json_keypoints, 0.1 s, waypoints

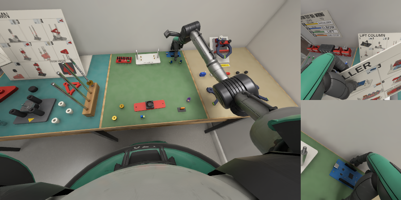R 694 -230 876, 0 0 -100, 100 -5 0, 96, tips 15 -11 123, 23 104 125, 6 105 125, -10 40 66, -21 39 59. L 344 626 1323, 7 -27 -96, -79 -60 11, 0, tips 15 -36 123, 20 -48 125, 5 -49 123, -13 -48 122, -28 -49 109. Base. Head -6 56. Camera 109 -7 1312, 48 -6 -87, -10 -99 1
{"right": {"points": [694.2, -230.4, 996.2, 636.3, -227.7, 876.1, 752.2, -233.0, 876.2], "thumb": [14.8, -10.8, 123.2], "index": [23.4, 103.5, 125.1], "middle": [6.2, 104.5, 125.2], "ring": [-9.7, 40.3, 66.1], "little": [-20.9, 39.5, 59.2]}, "left": {"points": [335.1, 658.3, 1438.1, 335.9, 619.8, 1324.0, 351.8, 631.8, 1321.8], "thumb": [15.0, -35.6, 123.4], "index": [20.4, -48.1, 124.8], "middle": [4.9, -48.9, 123.2], "ring": [-13.0, -48.0, 121.8], "little": [-27.5, -49.2, 109.3]}, "base": [0.0, 0.0, 0.000], "head": [-0.101, 0.971]}

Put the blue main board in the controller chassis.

{"right": {"points": [693.4, -231.0, 987.9, 635.6, -228.3, 867.8, 751.5, -233.6, 868.0], "thumb": [14.9, -10.9, 123.1], "index": [23.4, 104.9, 125.3], "middle": [6.1, 104.7, 125.2], "ring": [-9.9, 40.8, 65.7], "little": [-21.5, 39.5, 59.1]}, "left": {"points": [334.5, 658.4, 1439.4, 334.7, 619.9, 1325.3, 350.9, 632.1, 1323.1], "thumb": [16.8, -54.3, 116.3], "index": [19.1, -31.4, 116.7], "middle": [4.5, -46.3, 122.0], "ring": [-12.2, -45.5, 120.2], "little": [-27.5, -49.8, 109.2]}, "base": [0.6, 0.0, 0.001], "head": [-0.101, 0.958]}
